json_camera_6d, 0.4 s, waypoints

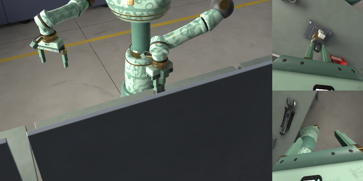R -374 -130 1540, 4 79 62, -92 -21 32, 110. L 102 -14 1473, 4 79 62, 81 -38 44, 23. Base. Camera 1927, -4 -79 -62
{"right": {"position": [-0.374, -0.130, 1.540], "rotation": [-0.381, 0.583, -0.718, -0.924, -0.210, 0.320], "gripper": 0.110}, "left": {"position": [0.102, -0.014, 1.473], "rotation": [-0.581, -0.486, 0.653, 0.813, -0.382, 0.439], "gripper": 0.023}, "base": [0.000, 0.000, 0.000]}

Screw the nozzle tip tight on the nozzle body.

{"right": {"position": [-0.374, -0.130, 1.540], "rotation": [-0.381, 0.582, -0.718, -0.924, -0.210, 0.320], "gripper": 0.110}, "left": {"position": [0.103, -0.013, 1.473], "rotation": [0.265, -0.603, 0.753, 0.964, 0.138, -0.229], "gripper": 0.011}, "base": [0.000, 0.000, 0.000]}
